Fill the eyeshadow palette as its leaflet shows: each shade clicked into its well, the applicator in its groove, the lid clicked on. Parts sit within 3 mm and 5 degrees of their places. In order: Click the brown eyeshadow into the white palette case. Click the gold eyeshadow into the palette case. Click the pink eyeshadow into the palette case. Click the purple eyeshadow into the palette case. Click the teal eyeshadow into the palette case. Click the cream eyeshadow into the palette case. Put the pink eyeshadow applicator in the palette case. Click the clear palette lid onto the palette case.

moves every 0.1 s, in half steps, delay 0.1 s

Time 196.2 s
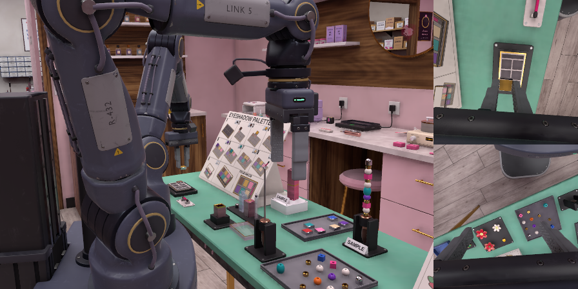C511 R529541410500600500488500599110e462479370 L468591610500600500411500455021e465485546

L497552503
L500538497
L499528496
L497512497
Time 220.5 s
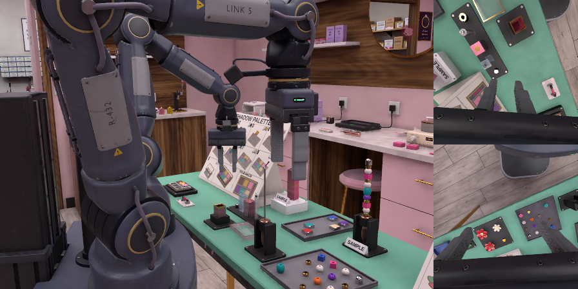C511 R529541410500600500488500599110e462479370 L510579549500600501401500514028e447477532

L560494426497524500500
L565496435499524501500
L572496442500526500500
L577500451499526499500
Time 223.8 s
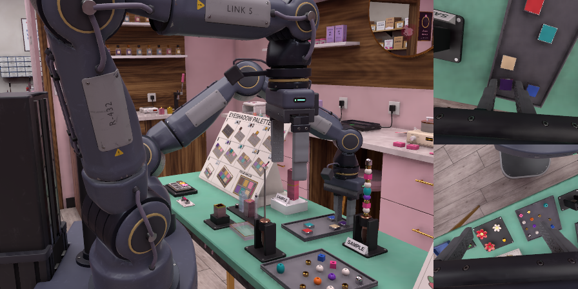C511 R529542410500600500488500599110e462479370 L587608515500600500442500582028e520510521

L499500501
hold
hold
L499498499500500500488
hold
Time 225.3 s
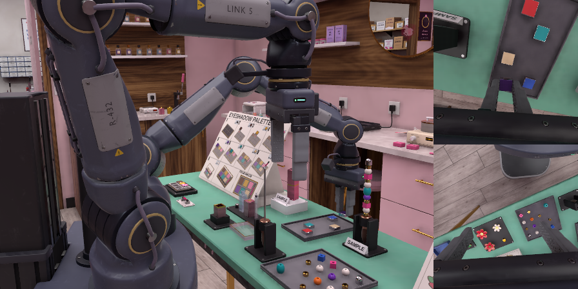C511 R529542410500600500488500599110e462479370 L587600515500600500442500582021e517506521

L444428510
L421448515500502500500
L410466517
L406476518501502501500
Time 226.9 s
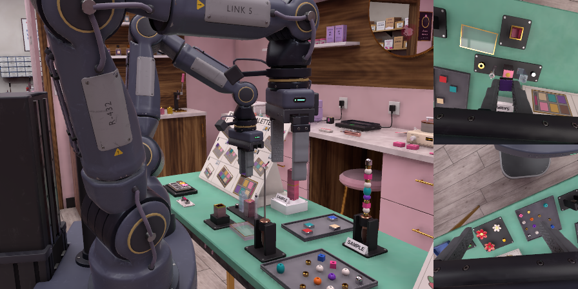C511 R529541410500600500488500599110e462479370 L519578536501600500448501585021e453477532

L437504574501502501500
L441504575501502501500
L441504575500502500500
L441504575500502500500
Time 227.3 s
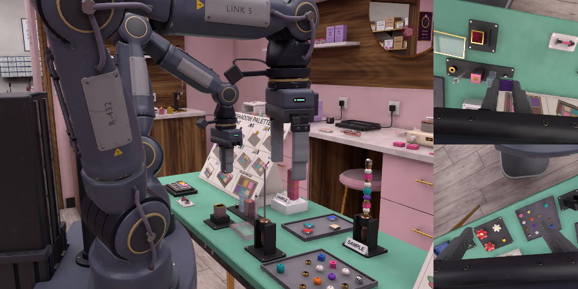C511 R529541410500600500488500599110e462479370 L506579552500600500449500586021e444477531

L440504574501502501500
L440506577501504501500
L441506575
L440508574
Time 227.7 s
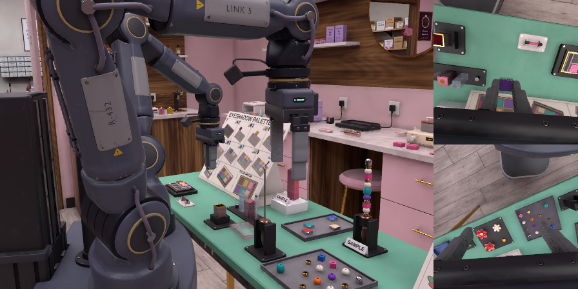C511 R529541410500600500488500599110e462479370 L493580569500600500451500587021e442477530

L441508572501502501500
L443506574
L443504574501504499500
L440506574
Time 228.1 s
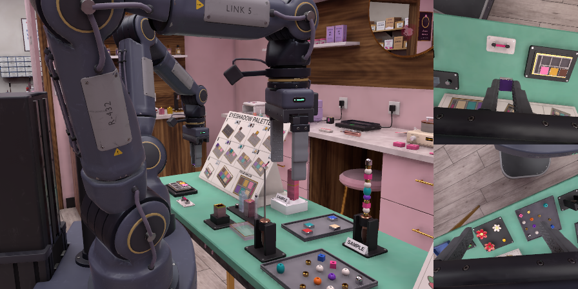C511 R529541410500600500488500599110e462479370 L481582585500600500452500588021e448477532

L440504574500502500500
L440504574501502501500
L440514574501504501500
L446528565
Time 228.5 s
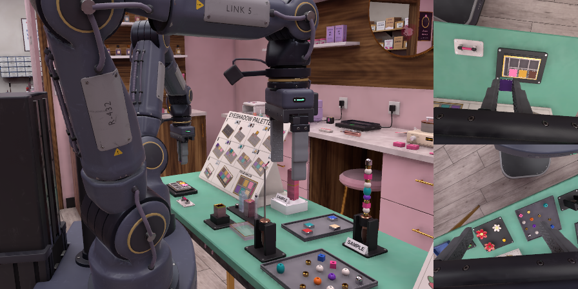C511 R529541410500600500488500599110e462479370 L468583602500600500454500589021e458480538

L458546549
L472560534
L485562516
L496558504
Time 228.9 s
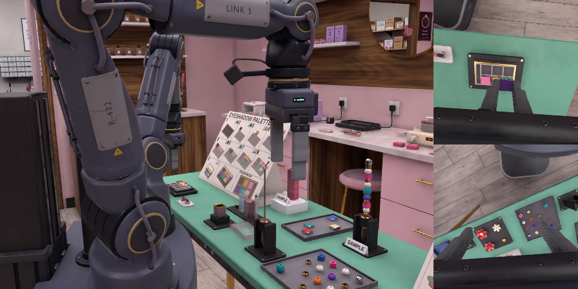C511 R529541411500600500488500599110e462479370 L459592613500600499455500589021e466488550

L499544499
L499528496
L499512496
L499502499
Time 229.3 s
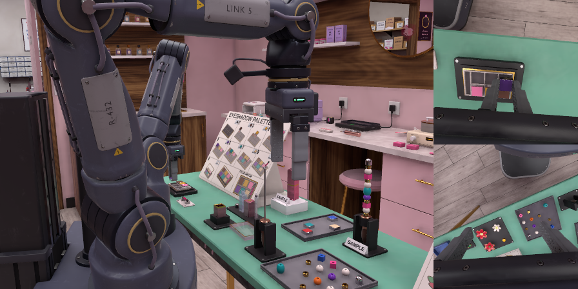C511 R529541411500600500488500599110e462479370 L459603614500600500455500589021e469492556

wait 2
L500498497
L500500497
L503502497
L503504497
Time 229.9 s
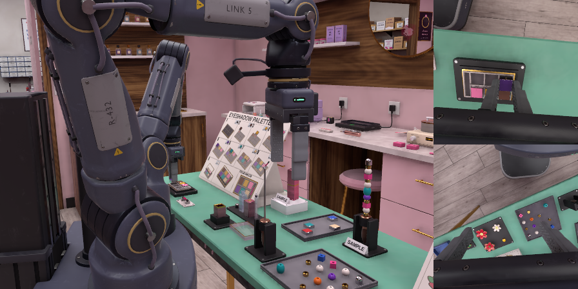C511 R529541410500600500488500599110e462479370 L459603614500600500455500589021e469493556

hold
L499502499
L497502497
L499502499
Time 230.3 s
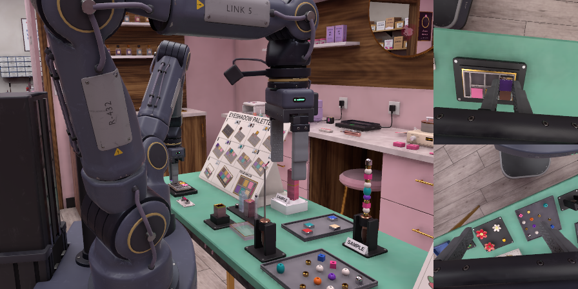C511 R529541410500600500488500599110e462479370 L459604614500600500455500589021e469493556

L499500499
L499500499
L499500499
L499502499
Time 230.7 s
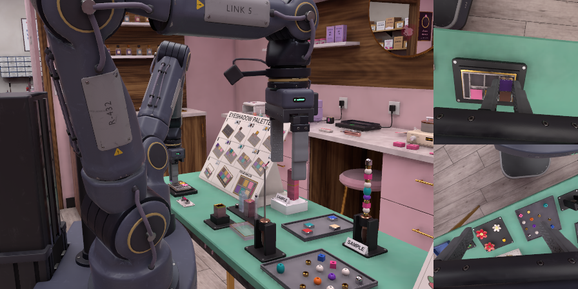C511 R529541410500600500488500599110e462479370 L459605614500600500455500589021e469493556

hold
L499500499
L499500499
L499502499
hold
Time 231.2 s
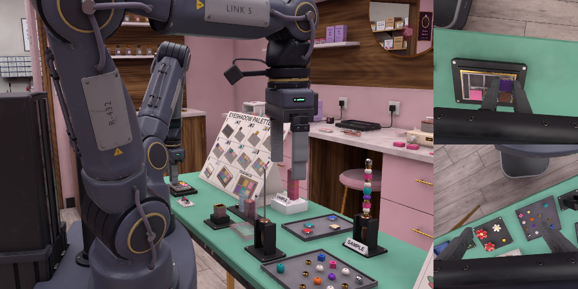C511 R529541410500600500488500599110e462479370 L459605614500600500455500589021e469494557

L500502497
hold
L499500496
L499502496
hold
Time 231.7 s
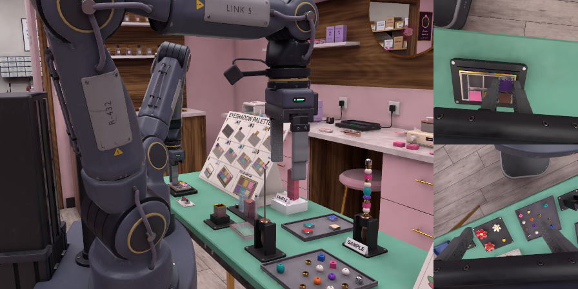C511 R529541411500600500488500599110e462479370 L459606614500600500455500589021e469494557

L500502497
L500502497
L500504497
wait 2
L500502497
L500500494
hold
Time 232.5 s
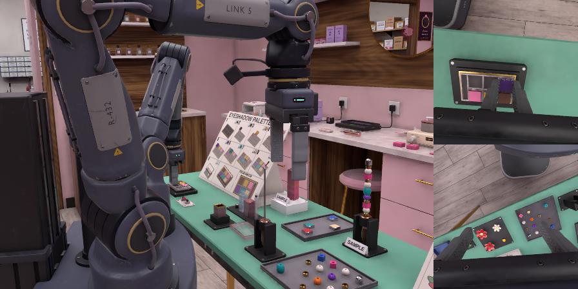C511 R529542410500600500488500599110e462479370 L459606614500600501455499589021e470494557

hold
hold
L499498499500500500500
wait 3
L499498499500500500515
L499498499500500500507
hold
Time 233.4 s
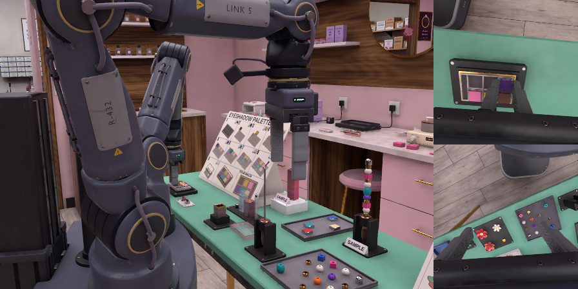C511 R529541410500600500488500599110e462479370 L459606614499600501455499589022e470494557

hold
hold
hold
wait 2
L502486496499500499500
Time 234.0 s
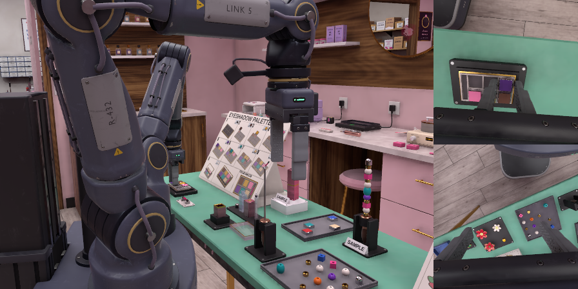C511 R529541410500600500488500599110e462479370 L459606614499600501455499589028e470494557

L502472496
L500454497
L499440496
L509432483
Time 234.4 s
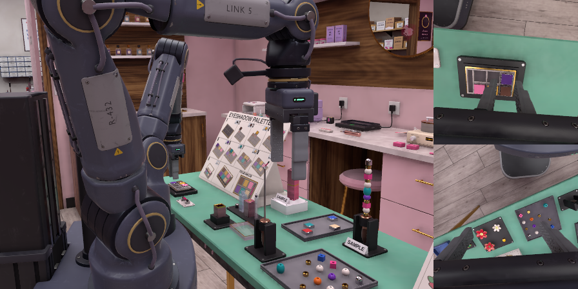C511 R529541411500600500488500599110e462479370 L459599613500600500455500589028e468491554

L526430466
L539444445
L550464433
L553480427
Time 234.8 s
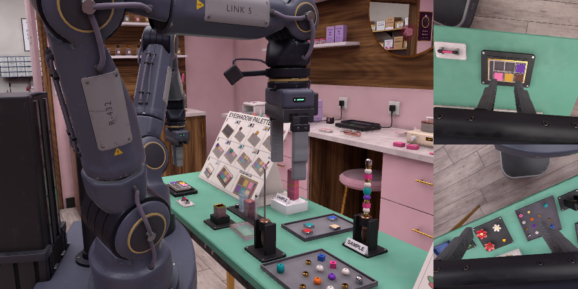C511 R529541410500600500488500599110e462479370 L466586605500600501455500589028e462483543

L556488425500502500500
L554490426
L559488422
L557488423
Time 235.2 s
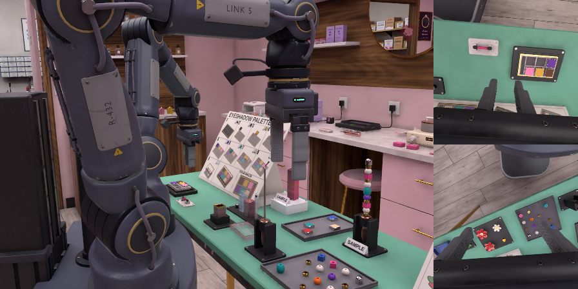C511 R529541410500600500488500599110e462479370 L478584589500600501456499590028e452478534

L557490423
L557492426
L559490428
L559488428
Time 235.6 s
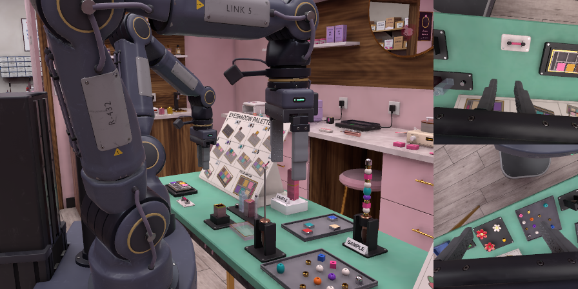C511 R529541410500600500488500599110e462479370 L491582573500600501456499590028e444477530

L559486425499502499500
L556488425
L554488423
L554490423
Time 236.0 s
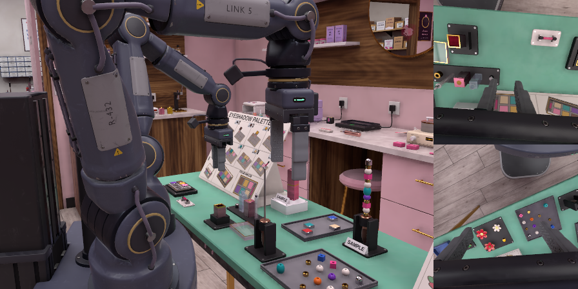C511 R529541410500600500488500599110e462479370 L503579557500600501457499590028e443477531

L556492425
L559492425
L561492425
L566496429
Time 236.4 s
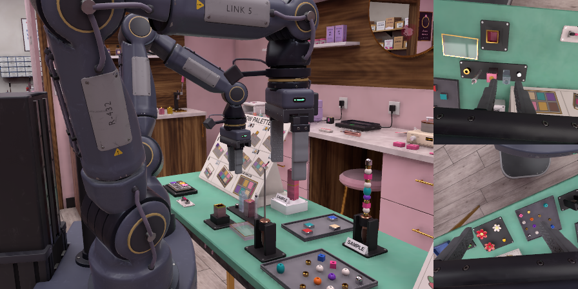C511 R529541410500600500488500599110e462479370 L516577541500600501457499590028e448477532

L570500434
L573504441
L577508448499502499500
L580512457
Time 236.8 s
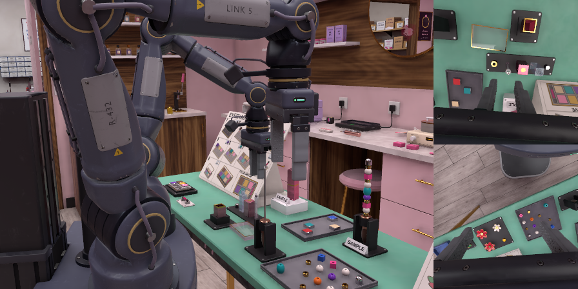C511 R529541410500600500488500599110e462479370 L531578527500600501457499590028e462478531

L580514463
L582516463
L584520464
L579532468
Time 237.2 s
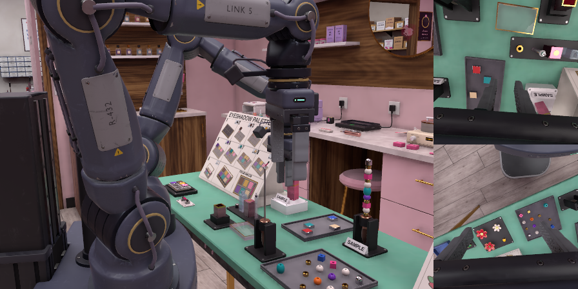C511 R529542410500600500488500599110e462479370 L549582519500600500457500590028e481481528

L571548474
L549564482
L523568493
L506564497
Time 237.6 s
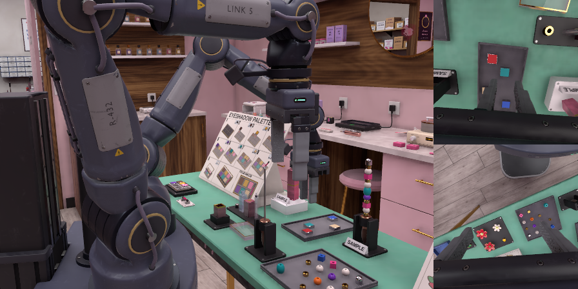C511 R529542410500600500488500599110e462479370 L562593513500600500457500590028e497489524

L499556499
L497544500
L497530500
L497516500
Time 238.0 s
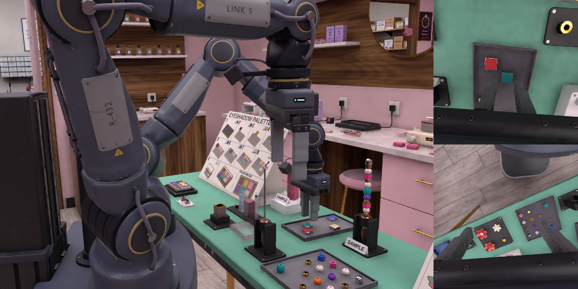C511 R529542410500600500488500599110e462479370 L563604513500600500457500590028e504493523

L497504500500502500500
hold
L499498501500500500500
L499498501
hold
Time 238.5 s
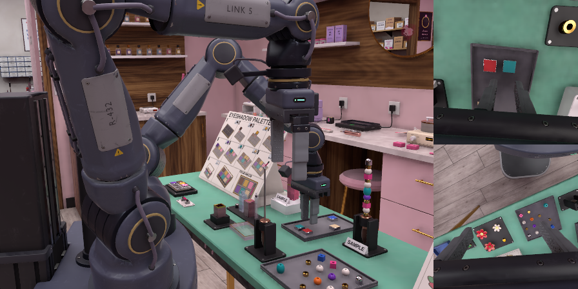C511 R529542410500600500488500599110e462479370 L563606513500600500458500591028e505494523

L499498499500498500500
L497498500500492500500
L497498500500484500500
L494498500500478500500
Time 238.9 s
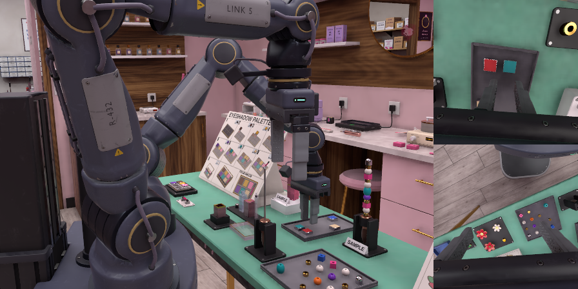C511 R529542410500600500488500599110e462479370 L563606513500600500454500589028e505494523

L493496498500472500500
L493496498500466500500
L492498497500464500500
L490500498500462500500
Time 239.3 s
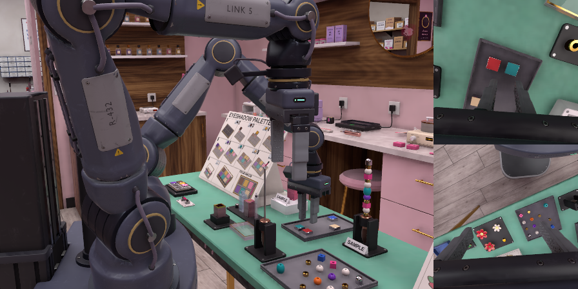C511 R529542410500600500488500599110e462479370 L562605513500600500435500576028e505493521

L492498497500462500500
L493498498500460500500
L493498498501462499500
L492500497501462499500
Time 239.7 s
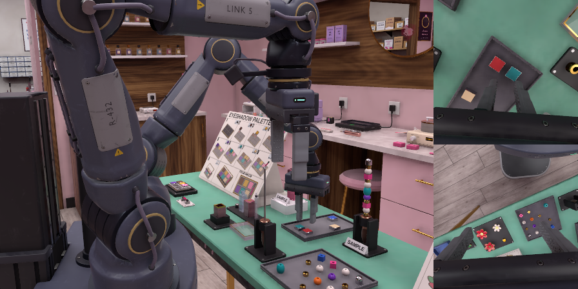C511 R529542410500600500488500599110e462479370 L560605512500600500416500554028e504492518

L493498498500462500500
L493498498499460499500
L493498498499460499500
L493498498500462500500
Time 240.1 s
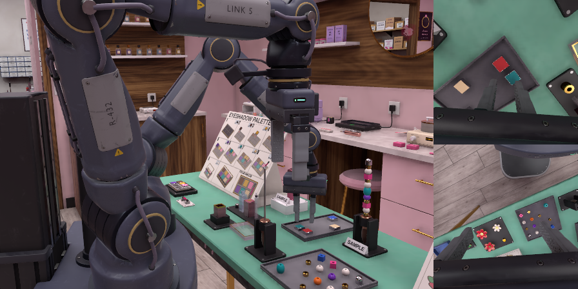C511 R529542410500600500488500599110e462479370 L559605512500600500404500528028e504491515

L493498498500462500500
L490500498500462500500
L490498498500462500500
L493498498500462500500
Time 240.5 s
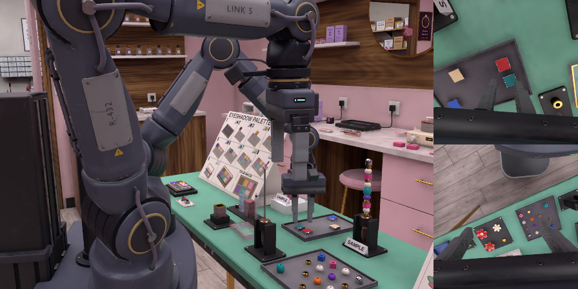C511 R529542410500600500488500599110e462479370 L558605511500600500400500499028e503490512

L493498498500462500500
L492498497500464500500
L493498498500470500500
L494500497500474500500
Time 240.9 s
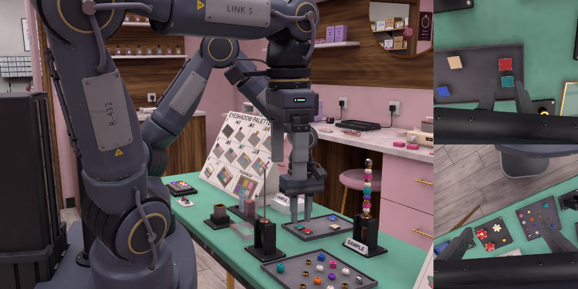C511 R529542410500600500488500599110e462479370 L556605511500600500404500472028e503489508

L496500498500480500500
L496500498500486500500
L496498501500490500500
hold
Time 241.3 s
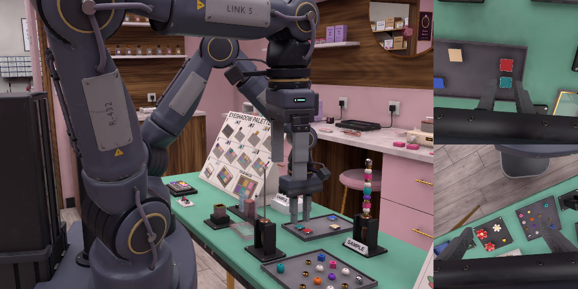C511 R529542410500600500488500599110e462479370 L556605511500600500409500459028e503489506

hold
hold
L499504501
L499510501500502500500
L499512501
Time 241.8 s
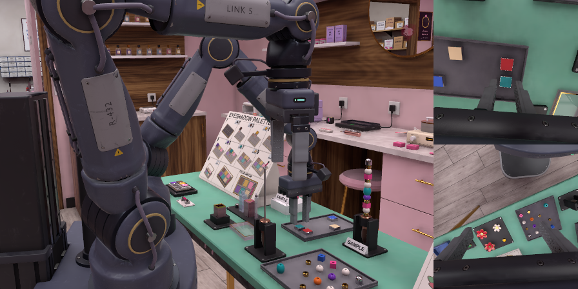C511 R529542410500600500488500599110e462479370 L556606511500600500409500458028e503489506

L499512501
L497512500
L497510500
hold
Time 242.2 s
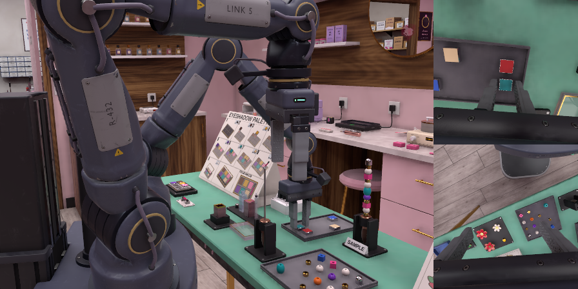C511 R529542410500600500488500599110e462479370 L556609511500600500409500458028e504490506

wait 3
L500500500500500500488
hold
hold
L497498500
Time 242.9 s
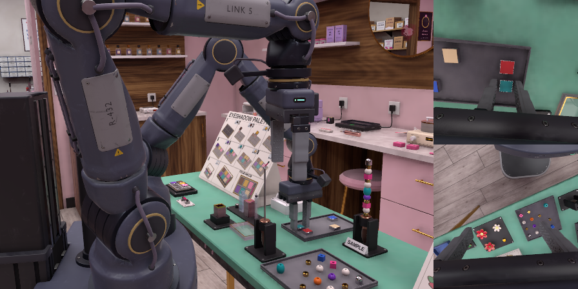C511 R529542410500600500488500599110e462479370 L556609511500600500409500458028e505491506

hold
hold
hold
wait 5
L499486501
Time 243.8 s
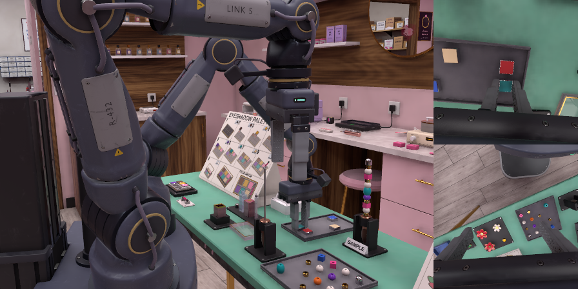C511 R529542410500600500488500599110e462479370 L556609511500600500409500458021e505491506

L497470503
L499454501
L496440501
L486426505
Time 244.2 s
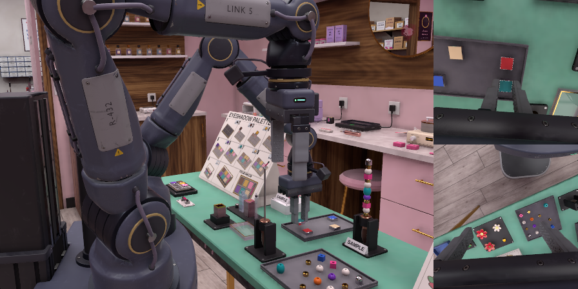C511 R529542410500600500488500599110e462479370 L556604511500600500409500458021e502488506

L474420513
L455428525
L439440534500498500500
L426454540
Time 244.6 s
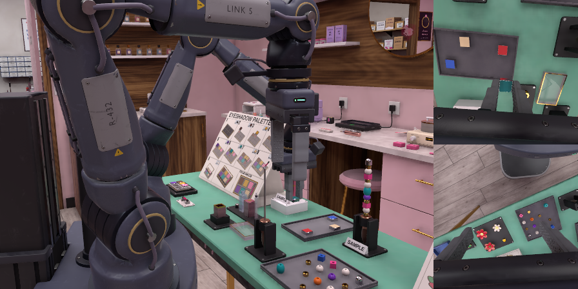C511 R529542410500600500488500599110e462479370 L551588514500600500409500458021e489481510

L417464546
L417472549
L421480550
L425486555
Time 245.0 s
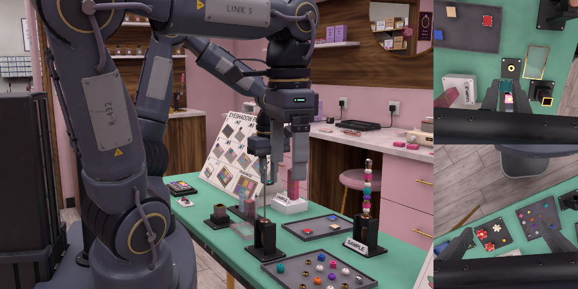C511 R529542410500600500488500599110e462479370 L534580524501600500409500458021e470475519

L429490559
L431494563501498501500
L432498568
L439504569
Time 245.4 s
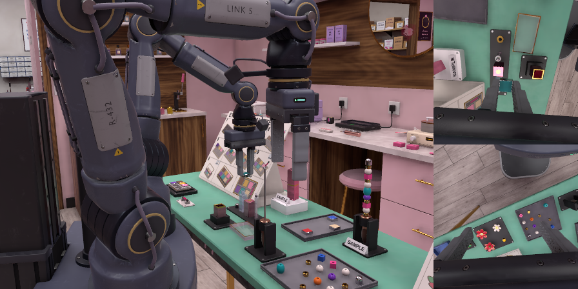C511 R529542410500600500488500599110e462479370 L519577536500600500410500457021e453476529

L439508572
L439508575
L437506574
L437504574500498500500
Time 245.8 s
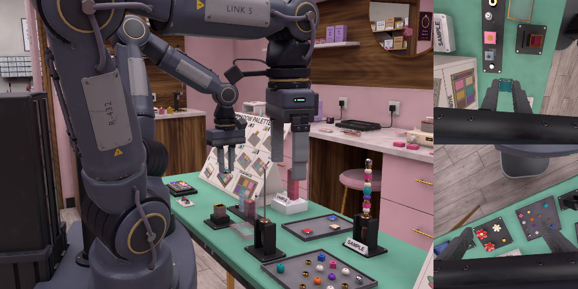C511 R529541410500600500488500599110e462479370 L506579552500600500410500457021e442479534

L439504572
L441504572
L443506571e486504502
L441508572
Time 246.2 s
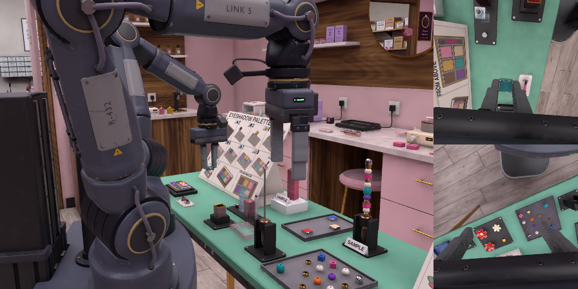C511 R529541410500600500488500599110e462479370 L493580568500600499410500456021e435480535

L441508572
L441506572503498500500e518496502
L443506574e511504515
L443506574
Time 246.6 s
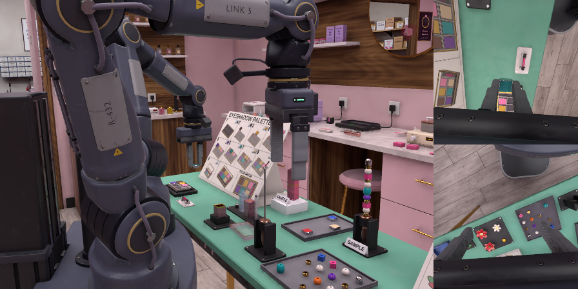C511 R529541410500600500488500599110e462479370 L480582584500600500410500456021e436480536

L441508575
L440514571
L443524565
L458542549
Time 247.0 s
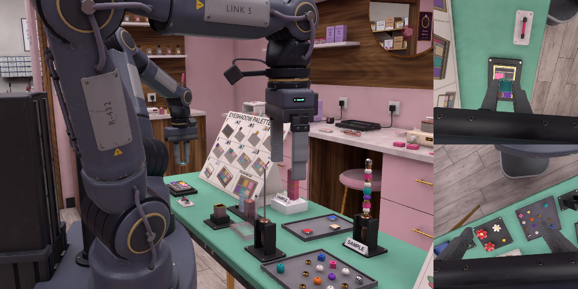C511 R529541410500600500488500599110e462479370 L468584600501600500410500456021e429486544

L476558533
L489560515
L497550503
L500540497
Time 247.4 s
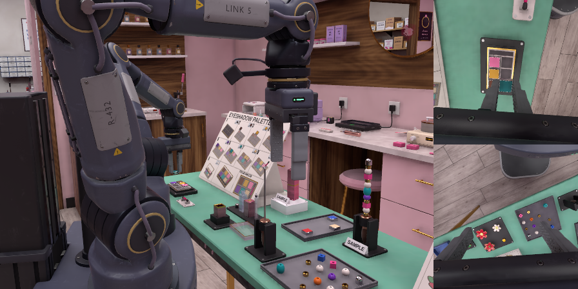C511 R529541411500600500488500599110e462479370 L462595608500600500410500455021e423496554

L499528496
L499514499
hold
hold
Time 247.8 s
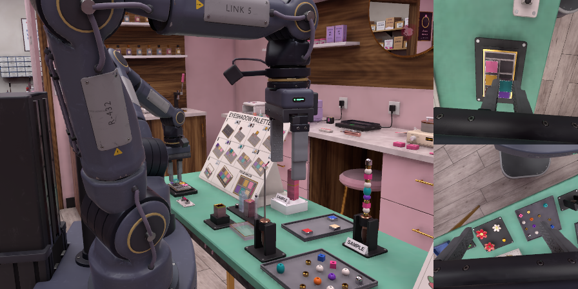C511 R529541410500600500488500599110e462479370 L462602608500600500410500456021e422499557

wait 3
L500500497500498500500
L500504497
L500506497
L499506499
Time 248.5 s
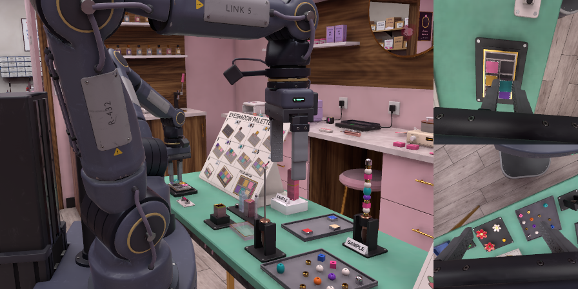C511 R529541410500600500488500599110e462479370 L462603608500600500411500455021e422499557

L499506499
L499504499
L500504497
hold
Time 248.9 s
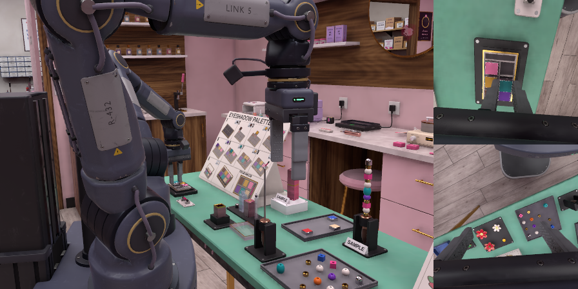C511 R529541410500600500488500599110e462479370 L462604608500600500411500455021e421500558

L499502499
hold
hold
L501500499
